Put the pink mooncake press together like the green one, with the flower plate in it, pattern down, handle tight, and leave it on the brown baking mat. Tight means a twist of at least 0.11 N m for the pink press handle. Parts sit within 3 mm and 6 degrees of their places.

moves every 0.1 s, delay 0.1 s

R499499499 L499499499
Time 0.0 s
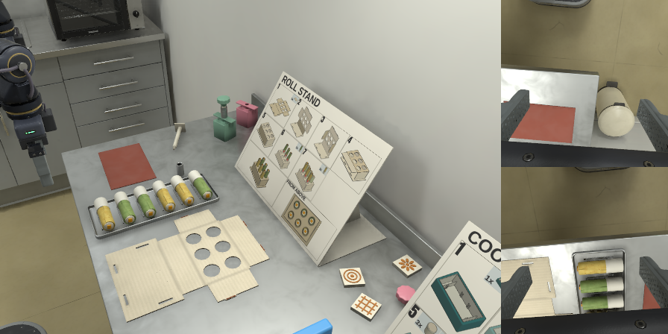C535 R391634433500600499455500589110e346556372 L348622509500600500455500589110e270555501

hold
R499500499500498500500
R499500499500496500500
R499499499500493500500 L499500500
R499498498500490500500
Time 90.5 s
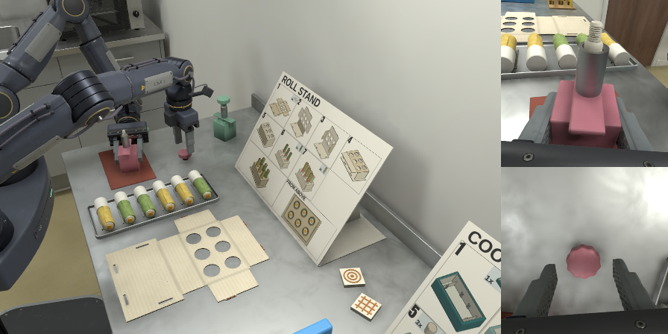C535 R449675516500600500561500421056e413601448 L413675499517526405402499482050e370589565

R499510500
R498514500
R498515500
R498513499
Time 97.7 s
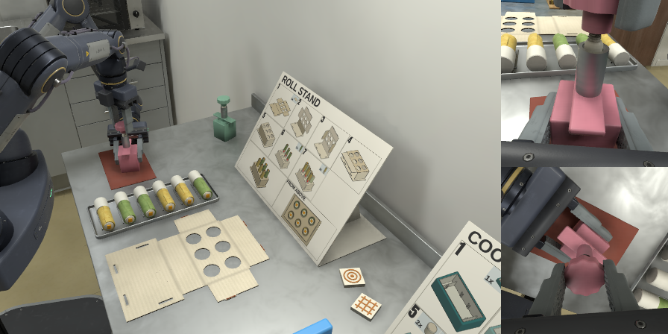C535 R412653504500600501584501445037e402575429 L413675499517526405402499482050e370589565

hold
hold
R499500498
hold
R499500499
R500501499
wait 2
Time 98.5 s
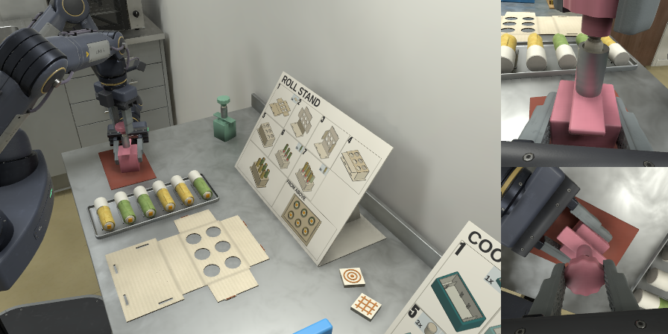C535 R412653504500600501584501445037e402575429 L413675499517526405402499482050e370589565

hold
R499501498500520500500
R499501498500539500500
R499501498500548500500
R499501498500549500500
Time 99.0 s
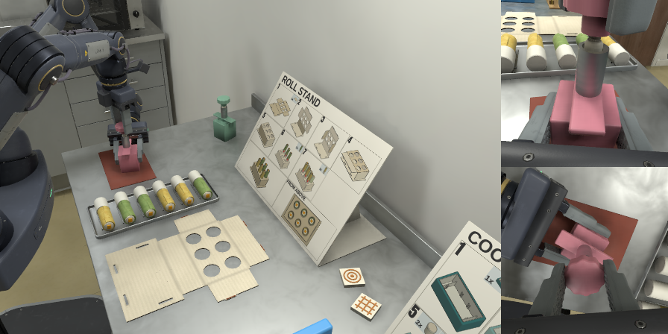C535 R412653504500600501567501425037e401573429 L413675499517526405402499482050e370589565

R499501499499550500500
R499500499499549500500
R499500498500549500500
R499500498500549500500
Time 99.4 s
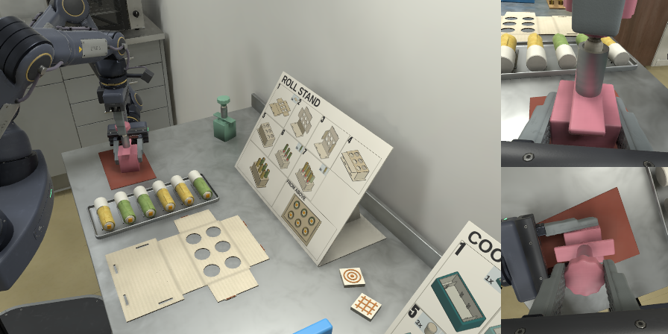C535 R412653504500600500503500400037e396570431 L413675499517526405402499482050e370589565

R499500499500549500500 L499499499
R499501499500549500500
R499501499500548500500
R499500499500546500500
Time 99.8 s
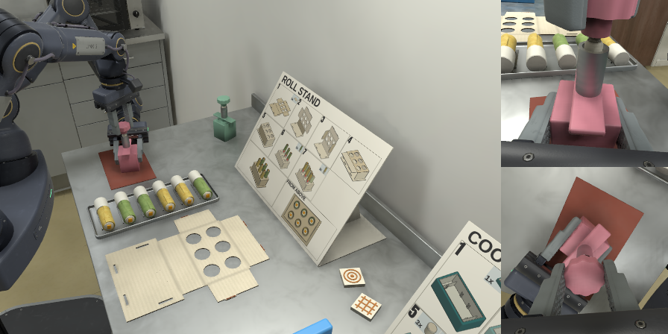C535 R412653504500600500439500421037e391567433 L413675499517526405402499482050e370589565

R499500499500529500500
R499500499500512500500
hold
R499500499500500500500
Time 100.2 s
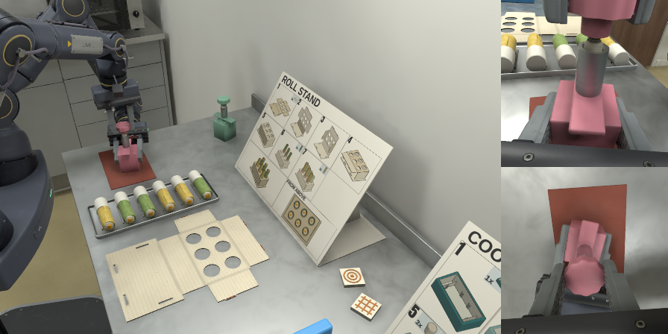C535 R412653504500600500411500455037e388566435 L413675499517526405402499482050e370589565

R499500499500503500500
R499500499500522500500
R500501499500542500500
R499500499500553500500
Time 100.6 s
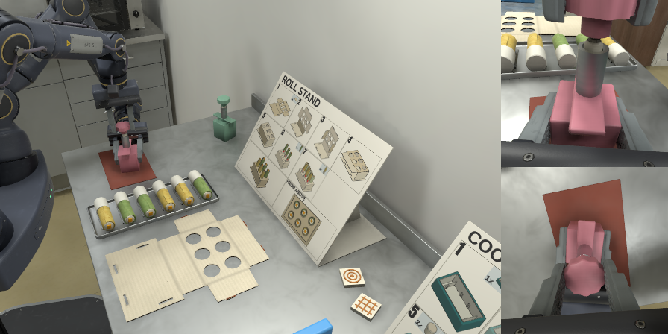C535 R412653504500600500403500474037e387566435 L413675499517526405402499482050e370589565

R499500499500556500500
R499500499500556500500
R500500499499556500500
R500500499499555501500
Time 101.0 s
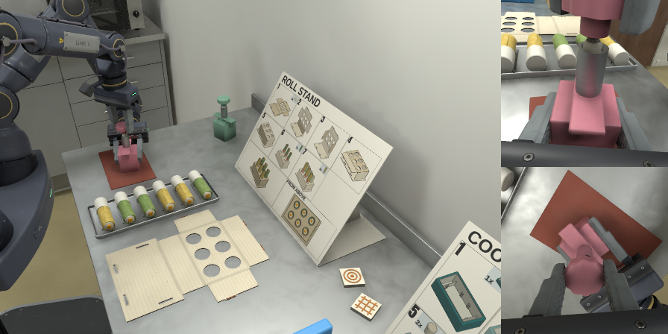C535 R412653504500600500413500550037e381564438 L413675499517526405402499482050e370589565

R500500499500556500500
R500500499500555500500
R499500499500556500500
R500500499500556500500
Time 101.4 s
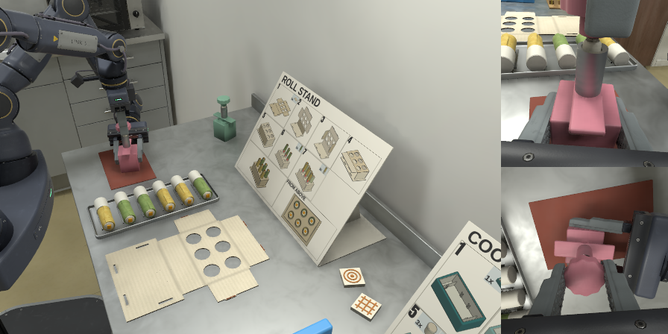C535 R412653504499600499474500597037e375563442 L413675499517526405402499482050e370589565

R500500499500556500500
R500500499500556500500e482502513
R499500498500554500500
R499500498500555500500
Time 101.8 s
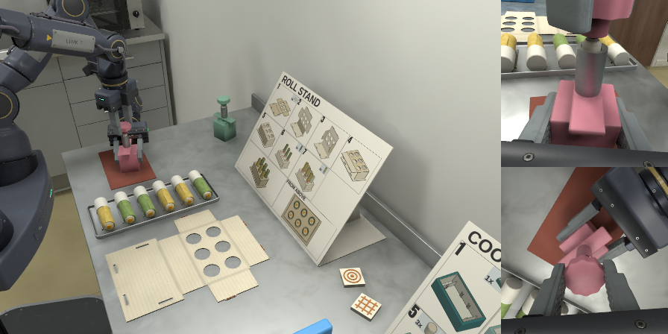C535 R412653504499600500551501586037e369563447 L413675499517526405402499482050e370589565

R500500498500556500500
R499499499499556500500
R499499499499551500500
R499499499500533500500
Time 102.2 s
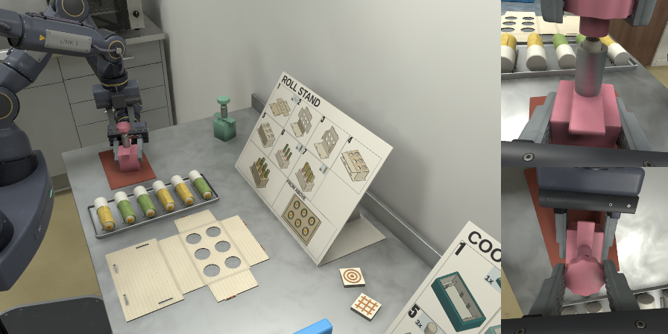C535 R412653504499600500597501525037e362564452 L413675499517526405402499482050e370589565

R499499498500513500500
hold
hold
R499499499500500500510
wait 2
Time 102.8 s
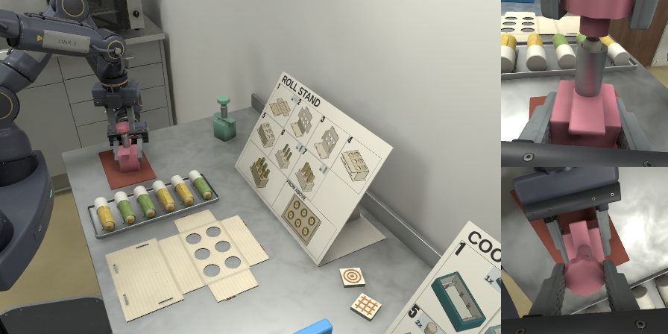C535 R412653504499600501600501505037e360565454 L413675499517526405402499482050e370589565

hold
hold
hold
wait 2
R499499499500479500500
